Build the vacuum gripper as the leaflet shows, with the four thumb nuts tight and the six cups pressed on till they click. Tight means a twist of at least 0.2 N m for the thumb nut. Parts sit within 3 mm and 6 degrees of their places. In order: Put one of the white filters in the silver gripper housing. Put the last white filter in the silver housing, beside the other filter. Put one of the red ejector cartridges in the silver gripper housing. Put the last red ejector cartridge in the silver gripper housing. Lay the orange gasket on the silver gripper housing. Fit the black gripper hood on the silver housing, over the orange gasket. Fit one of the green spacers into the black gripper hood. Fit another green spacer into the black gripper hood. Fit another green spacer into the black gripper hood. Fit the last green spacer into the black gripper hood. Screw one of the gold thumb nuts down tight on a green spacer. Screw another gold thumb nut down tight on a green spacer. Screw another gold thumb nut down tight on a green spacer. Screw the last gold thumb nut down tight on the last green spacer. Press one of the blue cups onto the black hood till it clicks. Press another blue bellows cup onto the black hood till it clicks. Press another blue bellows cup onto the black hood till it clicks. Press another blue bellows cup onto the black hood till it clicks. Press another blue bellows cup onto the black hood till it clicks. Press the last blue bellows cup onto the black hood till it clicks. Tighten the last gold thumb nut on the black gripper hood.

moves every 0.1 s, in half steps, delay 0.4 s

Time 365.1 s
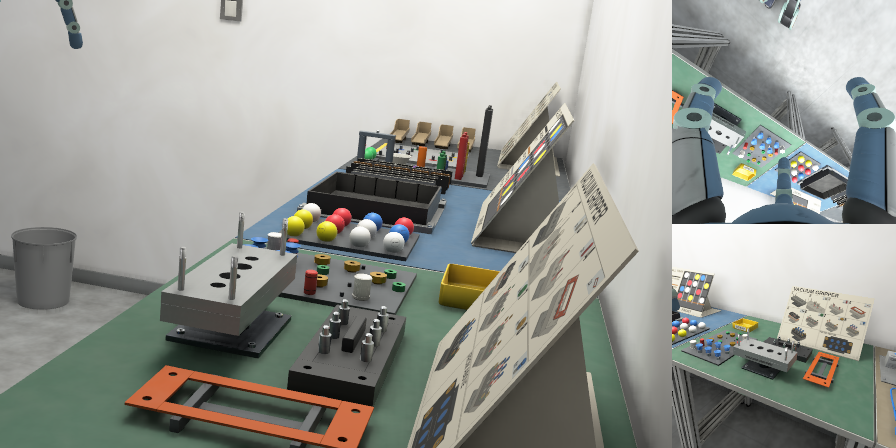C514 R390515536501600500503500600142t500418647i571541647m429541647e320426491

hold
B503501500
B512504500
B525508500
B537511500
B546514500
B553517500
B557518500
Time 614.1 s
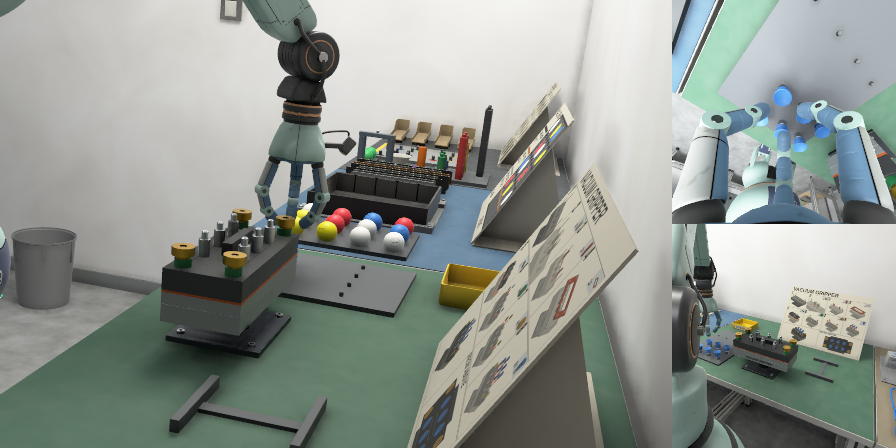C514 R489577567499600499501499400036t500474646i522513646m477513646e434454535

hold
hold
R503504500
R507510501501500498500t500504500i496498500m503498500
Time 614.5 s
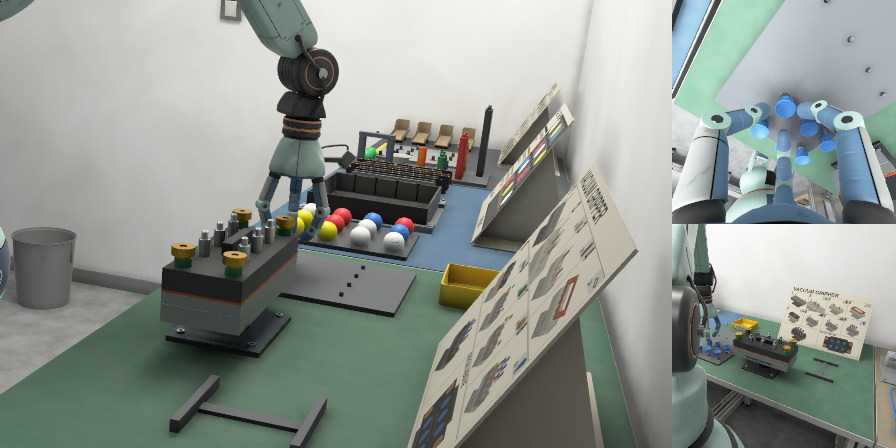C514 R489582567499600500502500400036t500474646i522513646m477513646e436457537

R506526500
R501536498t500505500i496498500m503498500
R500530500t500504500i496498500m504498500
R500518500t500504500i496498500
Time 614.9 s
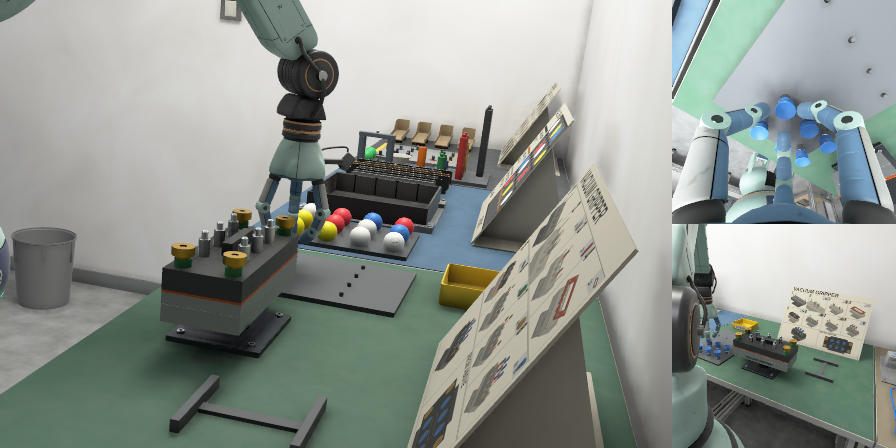C514 R489583568500600500502500400036t500474646i522513646m477513646e437458537

Rt500504500i496497500m504498500
Rt500504500i496497500m504498500
Rt500499500i500499500m504498500
Rt500506497i491495495m508495496
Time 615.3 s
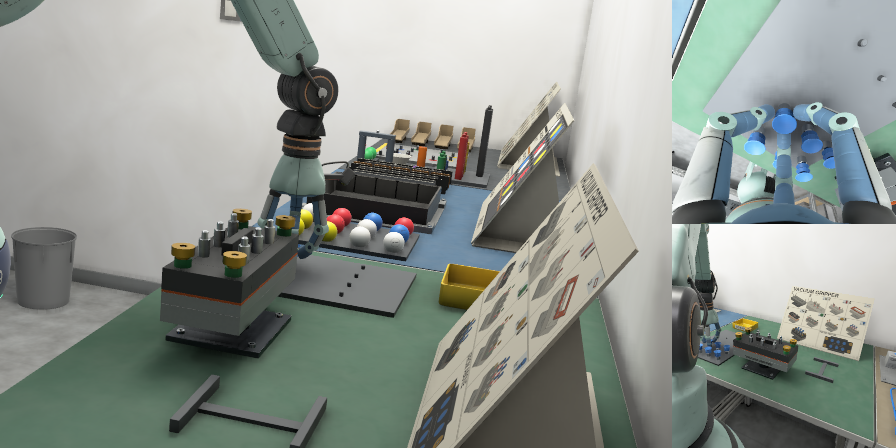C514 R490589568500600500502500400026t500480646i518510646m481511646e439461539

Rt500514493i482490489m516490490
Rt500517492i479489487m519489488
R502498501t500513494i484491491m514492492
R502488501
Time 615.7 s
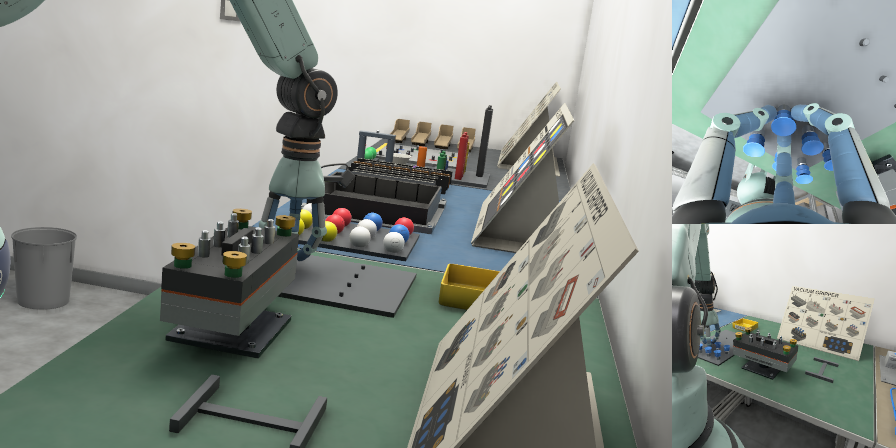C514 R490589567500600500502500400021t500481647i516509647m484510647e440462539

R500474497
R496454489500498500500
R493442475
R484432451500496500500
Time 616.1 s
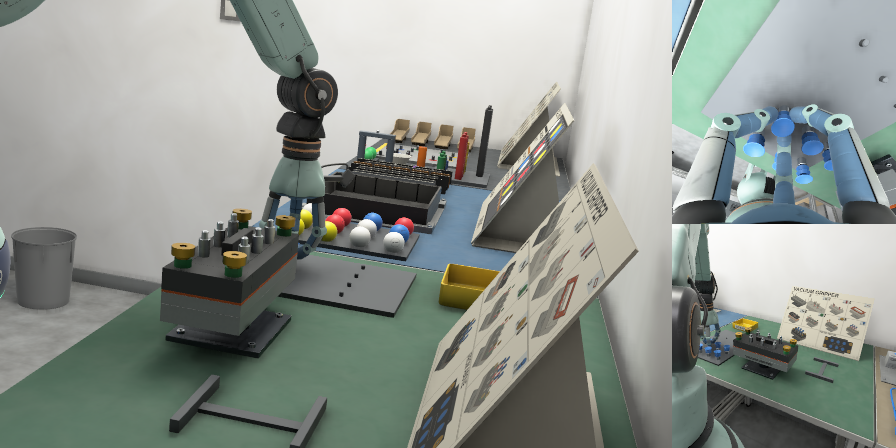C514 R490589567500600500502500400016t500484646i513508645m486508645e440462539

R480428429500494500500
R476430415500494500500t500512494i485491491m514491492
R471436406499494502500t500514493i483489489m517490490
R471442400499492502500t500516492i481488488m519489488
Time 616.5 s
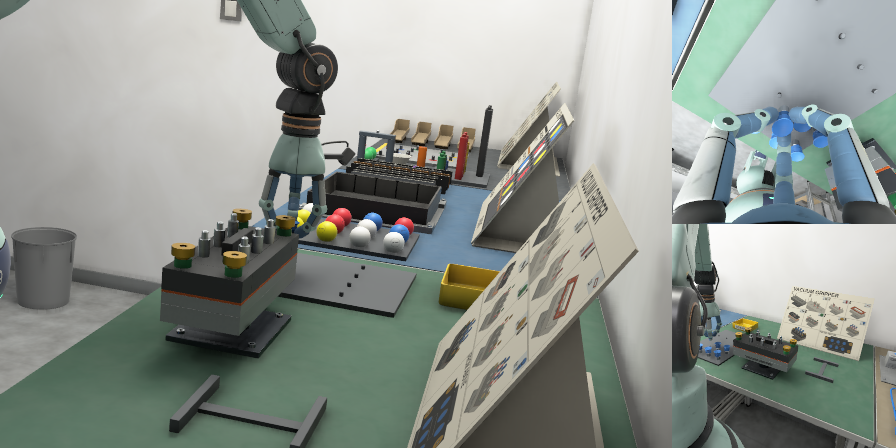C514 R489578563500600500503500400016t500484645i513508645m486508645e435456535

R471448400499492502500t500517491i480488486m520488487
R471454397499492502500
R469458396499492502500t500516491i480488487m519488488
R468464394499492502500
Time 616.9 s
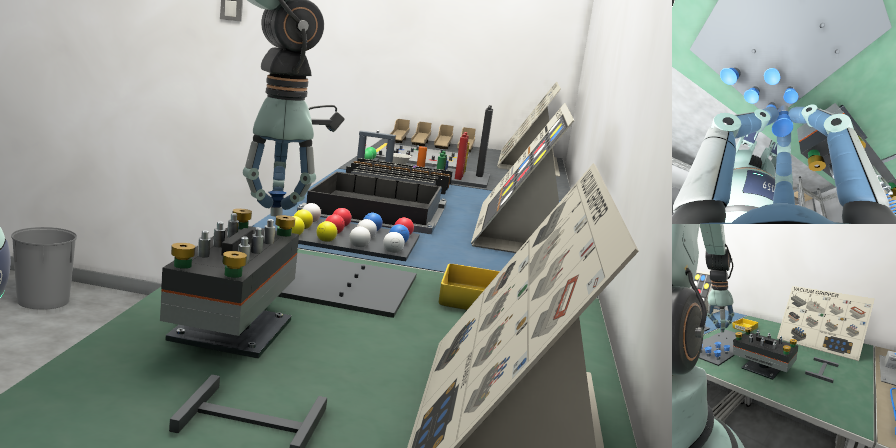C514 R483563544501600501508501400015t500484645i513507645m486508645e424443524

R469468396499492502500
R474480408499494502500
R478494422499494502500
R483510440
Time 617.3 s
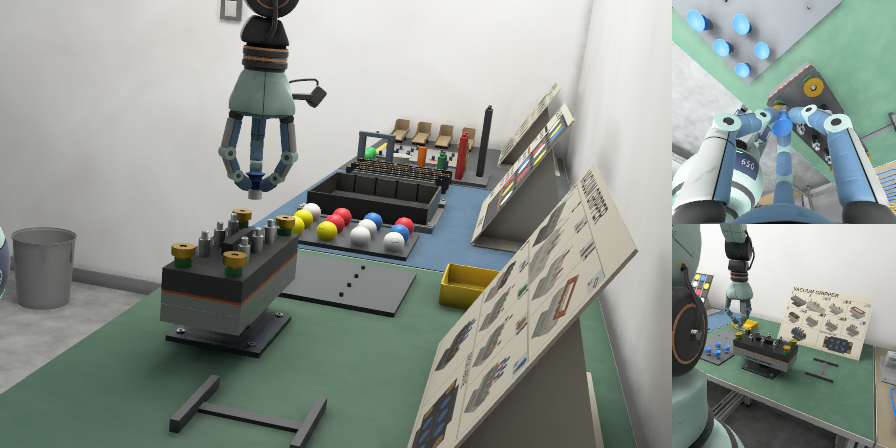C514 R476553521501600501515501401014t500485645i513507645m487508645e412435513

R490520462497498500500
R496524483497498500500t500514493i483490490m516490490
R498522496t500511495i487492493m512492493
R500516500
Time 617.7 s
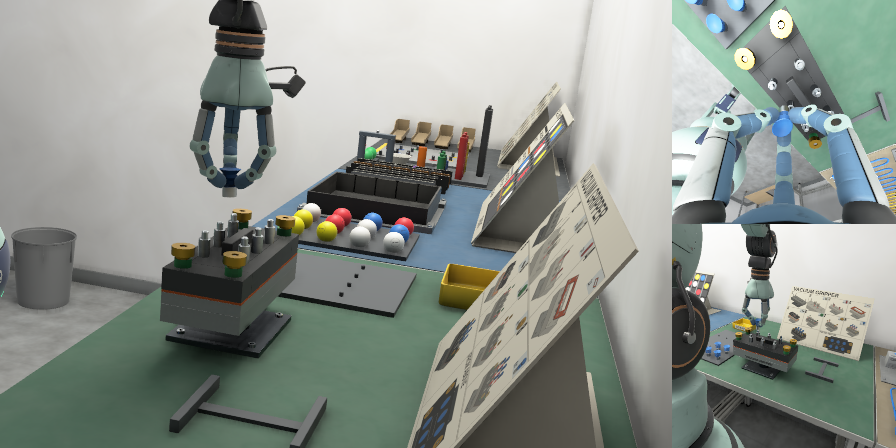C514 R470550502501600501519501402014t500485645i513507645m487508645e404431508

R500508500i486491492
R500504500
hold
hold
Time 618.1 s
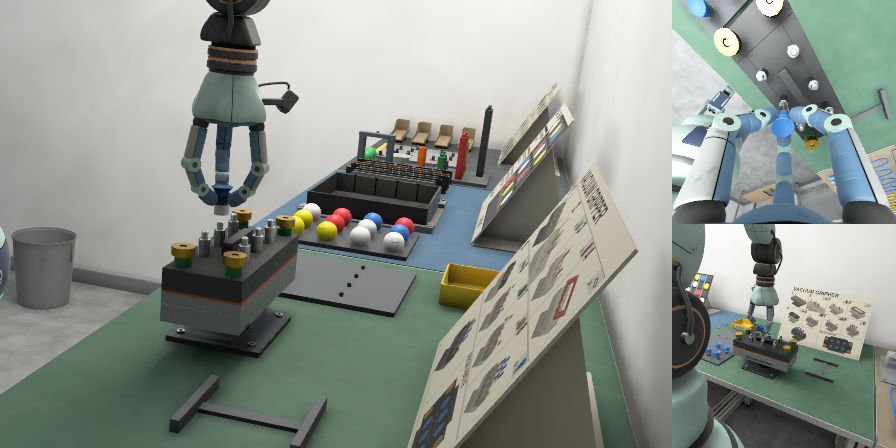C514 R469554499500600500520500402016t500484646i513508646m486508645e407432507

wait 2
R500502500
R500504500
R500506500
R500506500
R500506500
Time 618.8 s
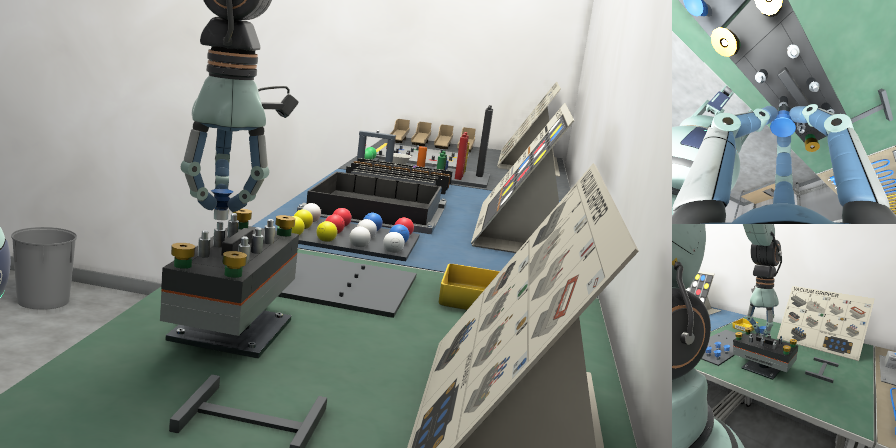C514 R469556499500600500520500402018t500483646i514508646m485509646e408432506

R500506500
hold
R500506500t500514492i485489490m515490491
R500510500t500514493i486489491m514491492
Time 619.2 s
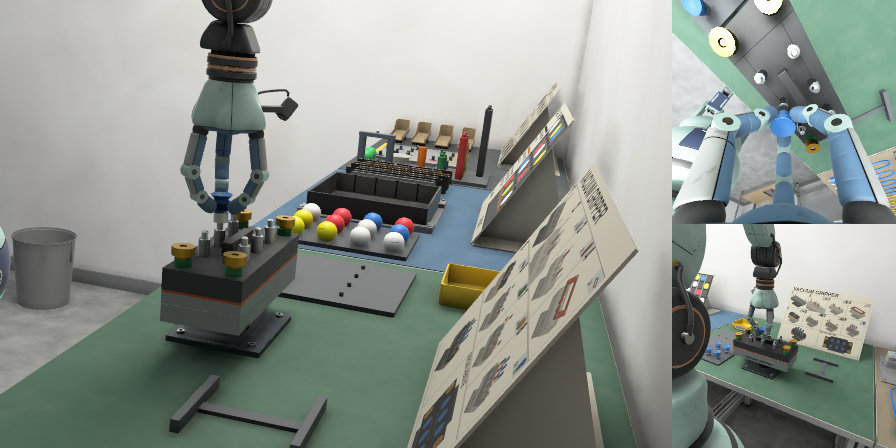C514 R469557499500600500520500402018t500483646i514508646m485509646e408433506

R500512500
R500510500
R499512502i485489491
R500516500t500516491i483488489m517489490
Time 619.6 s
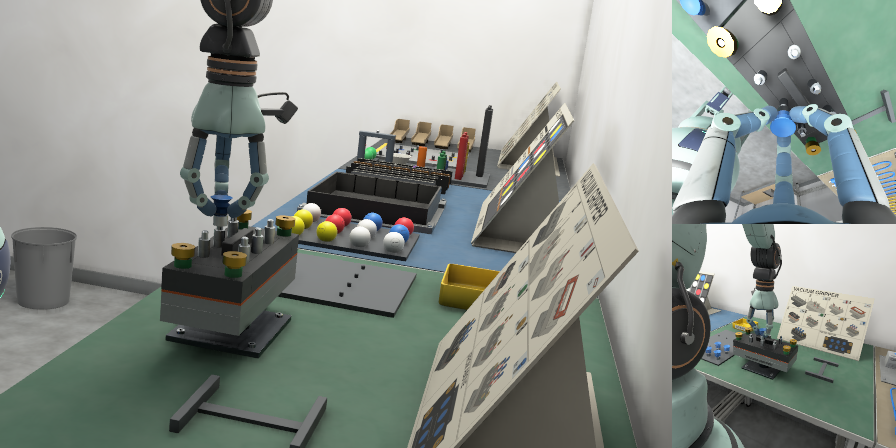C514 R469558499500600500520500402018t500483646i514508646m485508646e409433506

R500520500t500518490i481486487m519488488
R500500500t500518491i478487486m521488487
hold
Ri478487485
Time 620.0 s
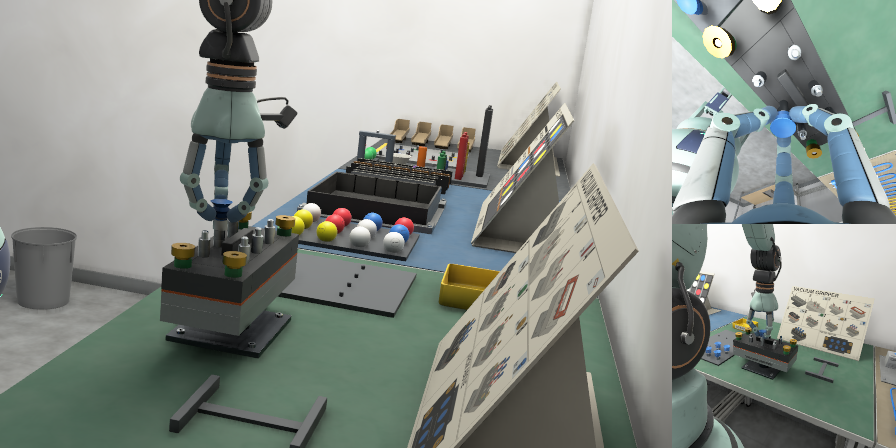C514 R469560499501600500520500402018t500483646i514508646m485508645e410434506

hold
hold
hold
Rt500511495i486492492m513492493
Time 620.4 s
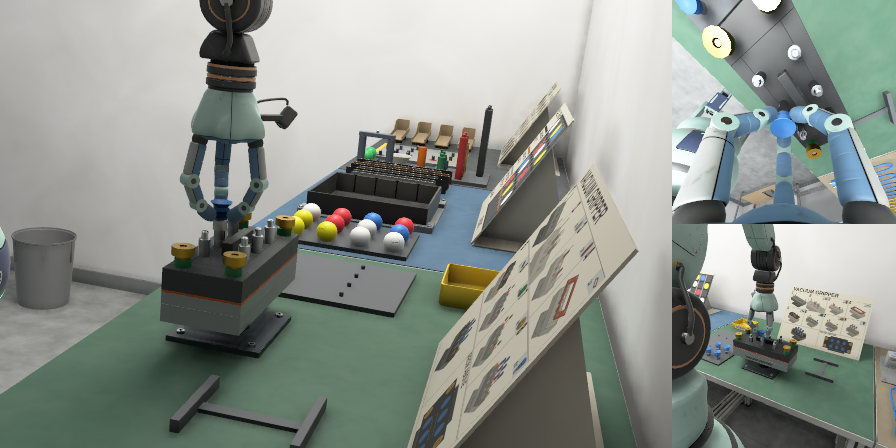C514 R469560499500600500520500402017t500483645i514508646m485508645e410434506

Rt500502499i497498499m502499499
Rt500498500i501501500m499501500
Rt500497500i503501500m498501500
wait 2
Rt500496500i505503500m496502500
Rm495503501
Rt500496501i504503501
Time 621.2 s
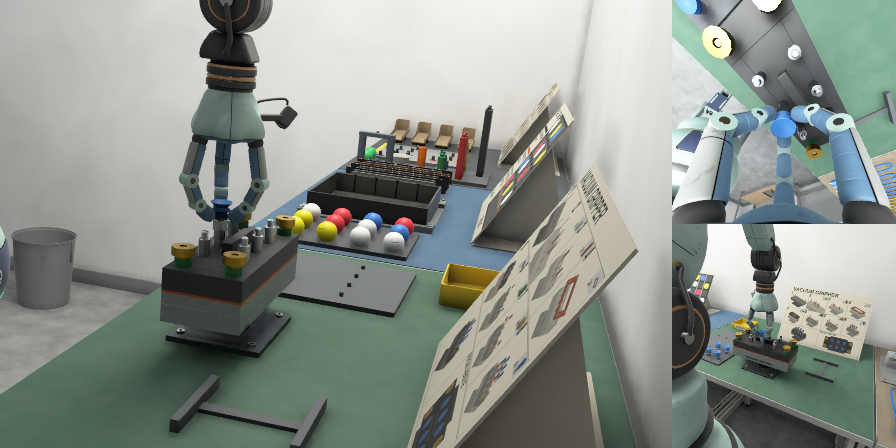C514 R469560499500600500520500402022t500480646i516509646m484510645e410434506

hold
R500494500i502501501
R500482500t500499500
R500468503i501500500
